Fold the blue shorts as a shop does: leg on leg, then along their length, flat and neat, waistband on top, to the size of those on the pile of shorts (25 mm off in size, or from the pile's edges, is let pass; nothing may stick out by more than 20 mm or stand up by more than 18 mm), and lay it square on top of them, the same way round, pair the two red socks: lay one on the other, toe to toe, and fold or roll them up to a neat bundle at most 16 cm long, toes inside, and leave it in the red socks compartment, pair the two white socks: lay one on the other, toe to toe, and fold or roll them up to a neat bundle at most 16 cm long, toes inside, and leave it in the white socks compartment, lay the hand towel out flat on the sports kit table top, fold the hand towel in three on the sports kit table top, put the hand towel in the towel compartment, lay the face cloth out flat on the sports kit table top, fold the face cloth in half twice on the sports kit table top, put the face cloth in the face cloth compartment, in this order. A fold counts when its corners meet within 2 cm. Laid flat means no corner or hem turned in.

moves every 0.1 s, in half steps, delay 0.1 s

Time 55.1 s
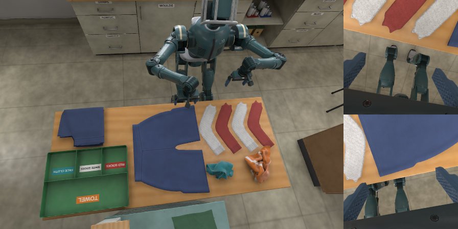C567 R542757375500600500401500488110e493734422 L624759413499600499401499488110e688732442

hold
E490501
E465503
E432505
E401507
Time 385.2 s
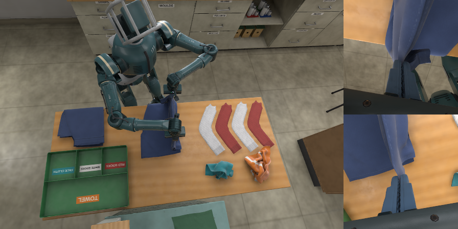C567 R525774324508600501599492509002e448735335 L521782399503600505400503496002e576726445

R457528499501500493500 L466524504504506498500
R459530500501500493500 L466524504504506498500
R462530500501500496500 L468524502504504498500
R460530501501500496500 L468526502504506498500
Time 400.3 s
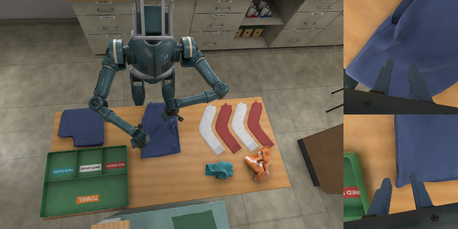C567 R476805318499600499595501532036e417750364 L520802365500600500420500439026e591738388

R503500490500466500500 L524504452500472500500
R503500490500466500500 L522506456500474500500
R503500490500466500500 L524504456498472500500
R503500488500466500500 L522504456498472500500
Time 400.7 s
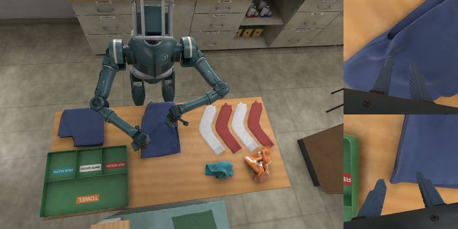C567 R477805316500600499584501554050e419749364 L525802354500600500434500425026e592739389

R503500488500466500500 L520504455500472500500
R503500490500466500500 L513506457500472500500
R503500492502466500500 L511506461498474500500
R503500492502466500500 L511506463498474500500
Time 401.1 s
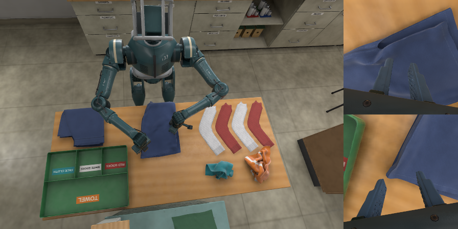C567 R478805313500600499568501574050e421748363 L529803345500600500451500413026e591740388

R503500492500466500500 L511504465500474500500
R503502490498466500500 L511506467500476500500
R503502490500468500500 L511510467500476498500
R503504490500466500500 L509512467500476498500
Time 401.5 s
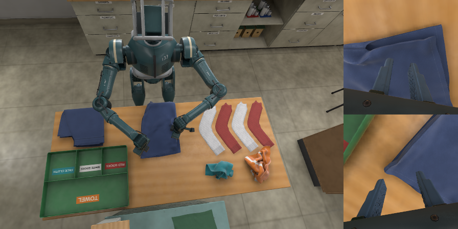C567 R479805312500600499547501588050e422748363 L532804337500600500468499405026e589740387

R503504492500466500500 L507514466500476500500
R503506492500466500500 L506514468498476500500
R505508492500468500500 L508514471498476500500
R504510494500468500500 L506516472500476500500
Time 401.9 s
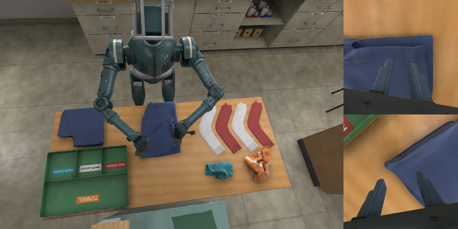C567 R479806310500600500524500597050e425747362 L533807330500600500486500401026e585742385

R502508494500466500500 L506518472500476500500
R502506494500470500500 L506518476498478500500
R505504492500474500500 L503516482498482500500
R504504494500478500500 L503514486500486500500
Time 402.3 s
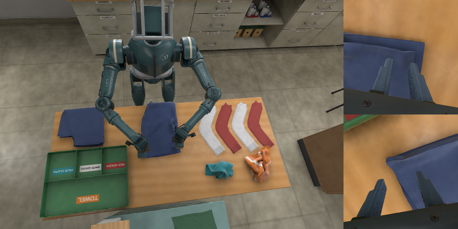C567 R480807309500600500500500600050e427748362 L535811324500600500503500400026e581744383

R502504496500484498500 L501510490500488500500
R500504498500492498500 L498506494
hold
L500500500
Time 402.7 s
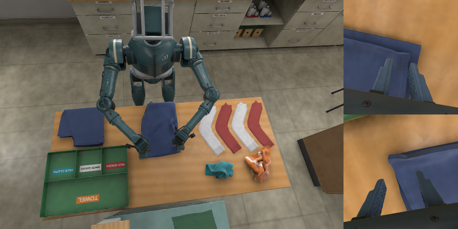C567 R481808308501600500488500599050e428748362 L535813322500600500512499401026e579745382

hold
hold
hold
L502520502500500500494
L504540504
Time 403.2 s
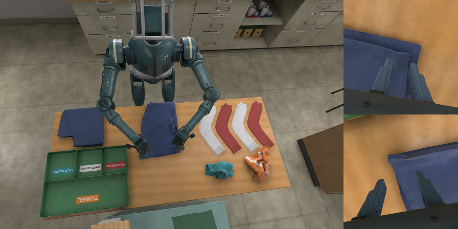C567 R481808308501600500488500599050e428748362 L535813322500600499512499401026e579745382

L504552504
L502550504
L500550504
L500544502
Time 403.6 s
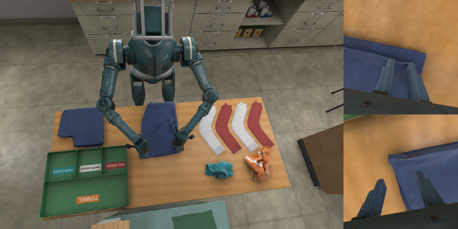C567 R481808308501600500488500599050e428748362 L536824323501600500512499401020e579750383

L500526500
L500510502
hold
hold
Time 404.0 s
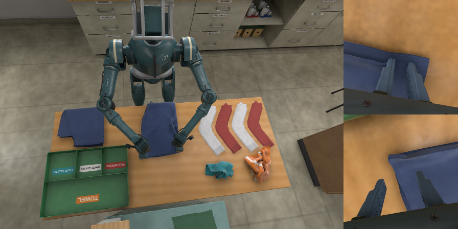C567 R481808308501600500488500599050e428748362 L536828323501600499512499401020e577753383

hold
L500502500
hold
L500504500
hold
L500502500
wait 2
L502502498
L504502496
L504502494
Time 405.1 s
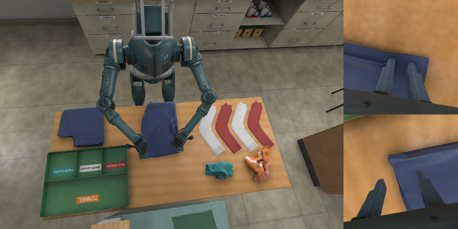C567 R481808308501600500488500599050e428748362 L536829323501600499512499401020e577753383

L507502490
L509504489
R500500500 L511504489
L511502489
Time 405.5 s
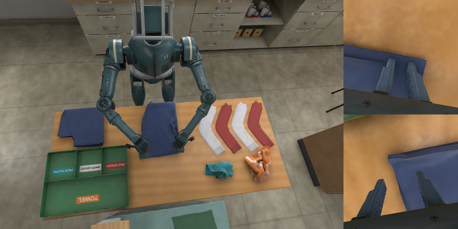C567 R481808308501600500488500599050e428748362 L537829321500600500512499401020e576753383

L511502489
L509504491
L507504492
hold
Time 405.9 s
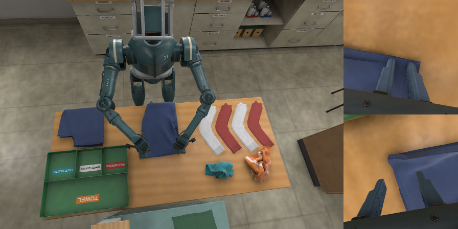C567 R481808308501600500488500599050e428748362 L539829319500600500512500401020e576753382

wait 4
L504502496
L506502496
L506504494
L508504495
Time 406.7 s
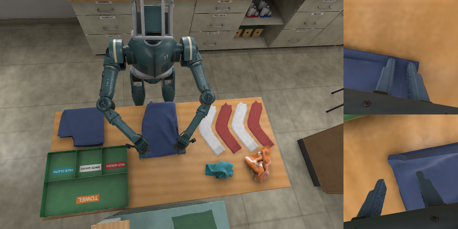C567 R481808308501600500488500599050e428748362 L539829319500600500512500401020e575753382

hold
L506504496
hold
hold
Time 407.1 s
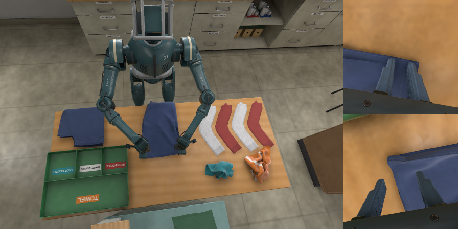C567 R481808308501600500488500599050e428748362 L540829318500600500511500401020e575754382

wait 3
R500508496 L504496498
R498516494 L504492498
L502494498
hold
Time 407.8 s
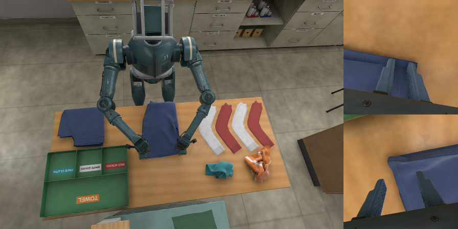C567 R481810307501600500488500599050e428749362 L541828318500600500512500401020e575753382

R500500500
hold
R500504500500500502482 L500498500500500500512
R498514496 L500492500
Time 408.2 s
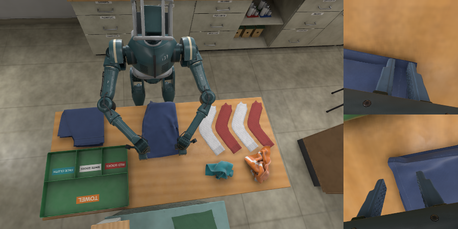C567 R481810307501600500488500599050e428749362 L541828318501600499512499401020e575753382

R498526494500500500500 L502486498
R496532494 L498488496
R494532494502500500500 L494492494504500500500
R494530494506500500500 L491496489506500500500
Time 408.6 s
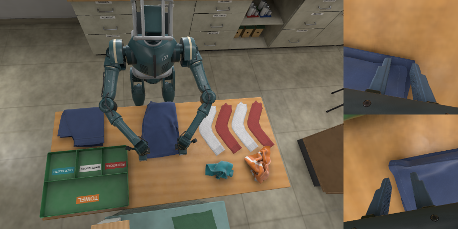C567 R480816306500600500488500599032e430751362 L541826318500600500512500401032e576752382

R497530492508500501500 L489496487508500501500
R498532494508500501500 L489498487508500501500
R500532496506500502500 L491500489506500500500
R500530496 L497508492
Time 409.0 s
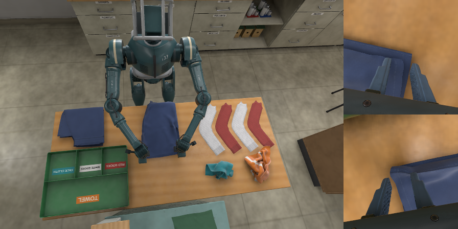C567 R479822305500600506488494599032e437753363 L538825315500600505512505401032e568752380

R500528496 L500514496502500498500
R500524498 L502516498
R502518500 L500514500500500500500
R500510500 L500508500
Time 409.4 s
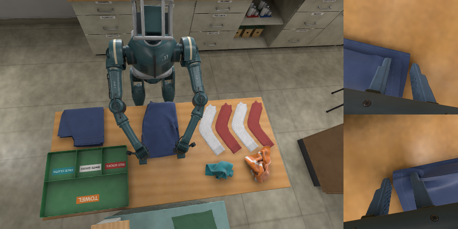C567 R480827304499600507488493599032e442755364 L538827314500600507512507401032e564753379

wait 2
L500500500
hold
R500502500 L500502500
R500504500 L500506500
